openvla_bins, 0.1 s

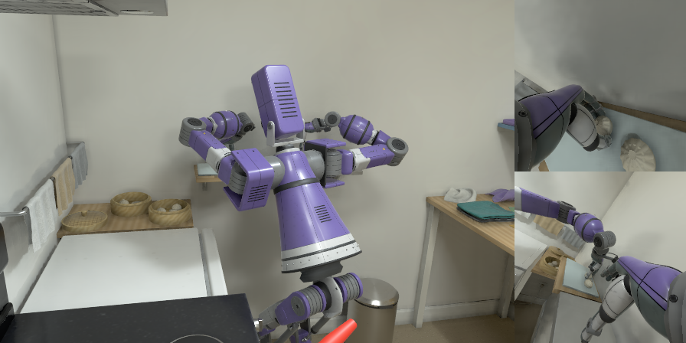R 140 -118 1877, -48 81 33, -86 -51 1, 96, tips 15 -12 123, 21 106 124, 4 106 125, -13 107 122. L -147 -46 1952, -2 96 29, 88 16 -46, 36, tips 15 -20 124, 24 -71 125, 6 -72 125, -10 -40 64. Base. Camera 724, 2 -96 -29

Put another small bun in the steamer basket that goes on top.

128 128 128 128 128 128 255 128 128 128 128 128 128 128 128 128 128 128 128 128 124 126 128 128 128 55 128 128 128 128 128 128 128 128 128 128 127 128 128 128 128
